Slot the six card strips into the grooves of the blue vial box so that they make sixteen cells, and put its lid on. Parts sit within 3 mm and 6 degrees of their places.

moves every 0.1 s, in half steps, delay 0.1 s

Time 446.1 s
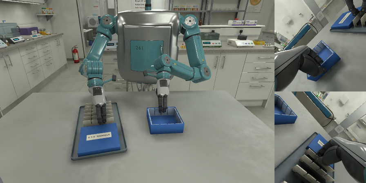C525 R463600395502600492522491403000t515539625i521554626m504554626e428573486 L528601415500600491499509600006t515465624i521444625m504444625e590579474

Lt500507500
Lt500504500
Rt500505499i500496499m500498500
Lm500499500
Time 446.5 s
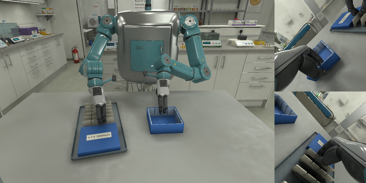C525 R463601395502600492522491403000t515541624i521555625m504555625e428573486 L528601415500600491499509600021t515472624i521436625m504436625e590579474

hold
hold
hold
R500468500 L498474500
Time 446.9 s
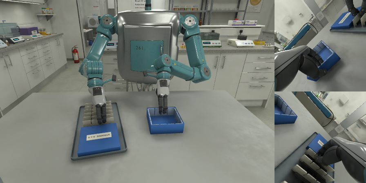C525 R463601395502600492522491403000t515541625i521554625m504555625e428573486 L528601415500600491499509600022t515472624i521435625m504435625e590579474

R504438502 L502446498500500502500
R525422505500502500500 L523430493503502508500
R553430508 L549430488506504515500
R584456512500504500500 L575442483509506523500e569480502
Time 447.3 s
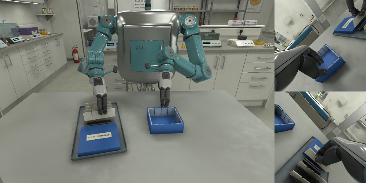C525 R467588396502600491521491403000t515541625i521554625m504555625e428571483 L530590414496600492499508600022t515472624i521435625m504435625e590577472

R603484516500506502500 L590456480509508529500e586480516
R611498519500508502500e560502475 L598464479510508531500
R611498519500508502500e543484467 L598464479510508533500
R609498522500508502500e543478467 L598466479512508533500
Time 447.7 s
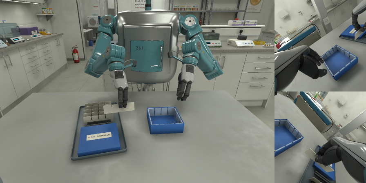C525 R488585399501600491517491402000t515541625i521554625m504555625e439571477 L548581410475597500504501600022t515472624i521435625m504435625e606573474

R607498522500506502500e562486475 L598466479512510531500
R609498522500506500500e578494481 L600464476510510531500
R609496518500506500500e583490482 L598464477510508531500
R603500518500506500500e568476478 L584470480509506527500
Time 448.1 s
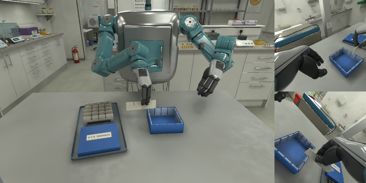C525 R511584404499600491511492401000t515541625i521554625m504555625e452567472 L568573405454588509511495599022t515472624i521435625m504435625e620568480

R593506520500506500500e549462472 L567476484506506521500
R576514517500504500500e537460474 L537486492504504514500
R562518513500504500500e532466478
R535512506500502500500e521480488
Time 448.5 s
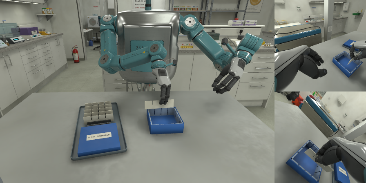C525 R529586407498600491508492401000t515541625i521554625m504555625e463561466 L580568403443581515516493599022t515472624i521435625m504435625e625564481

R512504503e507492495
hold
hold
hold
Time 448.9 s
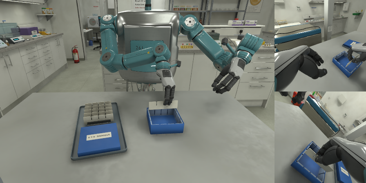C525 R532587408498600491507492401000t515541625i521554625m504555625e466558465 L579568403443581515515493599022t515472624i521435625m504435625e625564481

hold
Lt500501501i500498501
Lt500510502i500488502m500508494
Lt500524502i498474502m501519477
Lt500533500i495467499m502521461
Lt501528498i495471496m502512462
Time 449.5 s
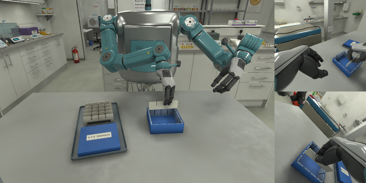C525 R532587408498600491507492401000t515541625i521554625m504555625e466558465 L579569403443581515515493599032t515481626i520423628m504444618e625564481

Lt500520497m501504474
hold
Lm500501494
Lm500500496
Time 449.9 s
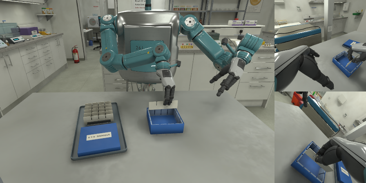C525 R532587408498600491507492401000t515541625i521554625m504555625e466558465 L579569403443581515515493599069t515510624i515396624m506457578e625564481

R502504498500502504500 Lt500493501i500505501
R502512498505504509500e515486494 Lt500487501i500511501
R502516498505504509500e515482490 Lt500485501i500513501
R500514498503502506500e503486492 Lt500488500
